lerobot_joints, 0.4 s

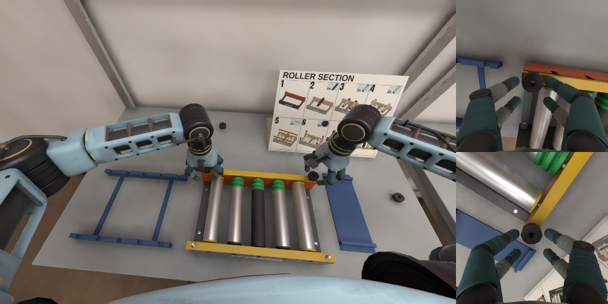R joints 42 80 -57 122 76 -82 19, 378 -327 97, 0 1 -100, 93 37 0, 37, tips 18 -27 131, 19 27 131, -19 27 131, -19 -27 131. L joints 73 24 -88 101 -106 88 -17, 419 30 97, 0 0 -100, -7 -100 0, 38, tips 19 27 131, 19 -27 131, -19 -27 131, -19 27 131. Torso joints 772. Base. Camera 126 -10 612, 58 -6 -81, -11 -99 0
{"right_j1.pos": 41.8, "right_j2.pos": 79.8, "right_j3.pos": -56.5, "right_j4.pos": 122.0, "right_j5.pos": 75.9, "right_j6.pos": -81.7, "right_j7.pos": 18.9, "right_grip.pos": 34, "right_thumb_x.pos": 18.2, "right_thumb_y.pos": -26.8, "right_thumb_z.pos": 130.9, "right_index_x.pos": 18.6, "right_index_y.pos": 26.8, "right_index_z.pos": 131.0, "right_middle_x.pos": -18.6, "right_middle_y.pos": 26.8, "right_middle_z.pos": 130.8, "right_ring_x.pos": -18.6, "right_ring_y.pos": -26.7, "right_ring_z.pos": 130.8, "left_j1.pos": 73.1, "left_j2.pos": 23.7, "left_j3.pos": -87.9, "left_j4.pos": 100.6, "left_j5.pos": -106.1, "left_j6.pos": 88.3, "left_j7.pos": -17.0, "left_grip.pos": 34, "left_thumb_x.pos": 18.9, "left_thumb_y.pos": 27.0, "left_thumb_z.pos": 130.9, "left_index_x.pos": 18.6, "left_index_y.pos": -27.1, "left_index_z.pos": 131.2, "left_middle_x.pos": -18.6, "left_middle_y.pos": -26.7, "left_middle_z.pos": 131.1, "left_ring_x.pos": -18.6, "left_ring_y.pos": 27.2, "left_ring_z.pos": 130.8, "t1.pos": 772.1, "forward.pos": 0.0, "left.pos": 0.0, "turn_left.pos": 0.0}

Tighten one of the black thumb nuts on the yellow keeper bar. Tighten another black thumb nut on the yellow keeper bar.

{"right_j1.pos": 46.2, "right_j2.pos": 75.6, "right_j3.pos": -60.2, "right_j4.pos": 120.3, "right_j5.pos": 74.6, "right_j6.pos": -83.6, "right_j7.pos": -42.6, "right_grip.pos": 34, "right_thumb_x.pos": 18.2, "right_thumb_y.pos": -27.2, "right_thumb_z.pos": 131.1, "right_index_x.pos": 18.6, "right_index_y.pos": 26.9, "right_index_z.pos": 131.8, "right_middle_x.pos": -18.6, "right_middle_y.pos": 27.0, "right_middle_z.pos": 130.8, "right_ring_x.pos": -18.6, "right_ring_y.pos": -27.0, "right_ring_z.pos": 130.9, "left_j1.pos": 68.0, "left_j2.pos": 19.4, "left_j3.pos": -81.9, "left_j4.pos": 96.1, "left_j5.pos": -110.6, "left_j6.pos": 92.7, "left_j7.pos": 42.9, "left_grip.pos": 34, "left_thumb_x.pos": 19.0, "left_thumb_y.pos": 27.6, "left_thumb_z.pos": 130.8, "left_index_x.pos": 18.6, "left_index_y.pos": -27.1, "left_index_z.pos": 131.4, "left_middle_x.pos": -18.6, "left_middle_y.pos": -26.3, "left_middle_z.pos": 130.7, "left_ring_x.pos": -18.6, "left_ring_y.pos": 27.2, "left_ring_z.pos": 130.7, "t1.pos": 772.7, "forward.pos": -0.1, "left.pos": -0.1, "turn_left.pos": 0.0}
